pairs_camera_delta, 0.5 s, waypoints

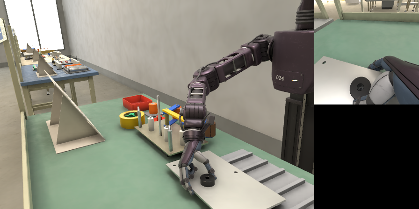R 125 210 684, 52 82 -24, -84 43 -33, 57, tips 12 7 104, 17 83 105, 4 72 104, -8 36 46, -18 35 42. Base. Camera 445, -7 -95 -30

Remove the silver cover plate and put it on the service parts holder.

position x=+1 y=+3 z=+1 rotation rx=-0.6 ry=+0.1 rz=-0.1 grip=-14 thumb thumb_x=+1 thumb_y=+15 thumb_z=-3 index index_x=+0 index_y=-9 index_z=+1 middle middle_x=+0 middle_y=-6 middle_z=+0 ring ring_x=+0 ring_y=+0 ring_z=+0 little little_x=+0 little_y=+0 little_z=+0 | base forward=+0 left=+0 turn_left=+0.0
